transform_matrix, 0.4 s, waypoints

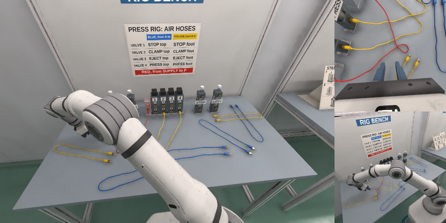R 505 429 894, 13 -40 -91, -95 -30 -1, 28. Base. Head -6 40. Camera 8 141 1431, 76 -8 -64, -10 -99 0
matrix: 0.266 -0.955 0.133 0.505 -0.867 -0.297 -0.401 0.429 0.422 -0.008 -0.906 0.894; gripper: 0.028
base: 0.000 0.000 0.000
head: -0.103 0.697

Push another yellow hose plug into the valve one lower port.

matrix: -0.152 -0.986 -0.073 0.455 -0.895 0.168 -0.414 0.403 0.420 0.003 -0.907 0.850
head: -0.102 0.698
